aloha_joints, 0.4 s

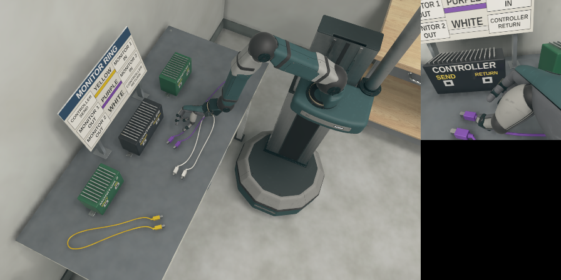R joints 66 53 117 -47 61, 334 -520 76, 69 -25 -68, -34 -94 0, 15, tips 15 25 124, 15 68 125, 6 43 75. Torso joints 713. Base. Camera 1017 -137 1454, -43 -15 -89, -39 92 3
[1.149, 0.925, 2.039, -0.814, 1.061, 0.16, 0.015, 0.025, 0.124, 0.015, 0.068, 0.125, 0.006, 0.043, 0.075, 0.713, 0.000, 0.000, 0.000]

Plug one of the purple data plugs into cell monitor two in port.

[1.118, 1.046, 1.859, -0.756, 1.064, 0.16, 0.015, 0.025, 0.124, 0.015, 0.069, 0.125, 0.006, 0.044, 0.074, 0.713, 0.000, 0.000, 0.001]
